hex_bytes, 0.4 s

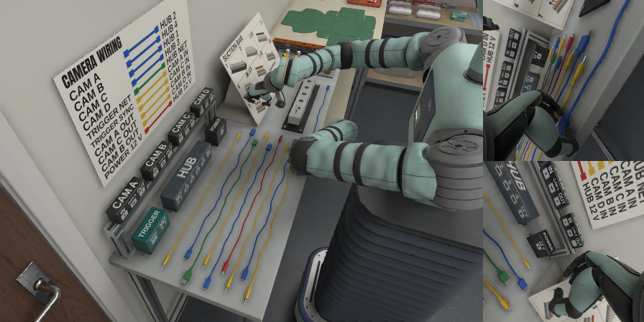R 60 665 912, 12 93 34, -94 0 34, 13, tips 14 21 90, 14 57 91, 5 36 63. L 201 830 750, -13 93 -34, 94 0 -35, 14, tips 14 -21 90, 14 -58 91, 5 -37 63. Base. Camera 829, 0 72 70, 100 0 0

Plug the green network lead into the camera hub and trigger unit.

800800800800800800D7080080080080080080080080080080B7F980C800800800E288087BA80C80082E80C800800800800800800
